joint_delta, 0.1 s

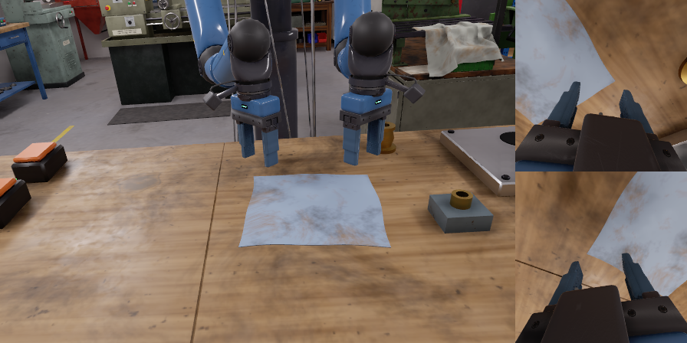R joints -17 28 87 0 -113 -112, 573 -59 60, 4 2 -100, 77 64 4, 62. L joints -7 28 87 1 -113 -133, 592 146 61, 4 -2 -100, -64 77 -4, 62. Torso joints 700. Camera 1310 -47 402, -89 -2 -46, 1 100 -6

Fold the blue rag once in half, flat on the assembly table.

R501497488502510499500 L499493495500512501500
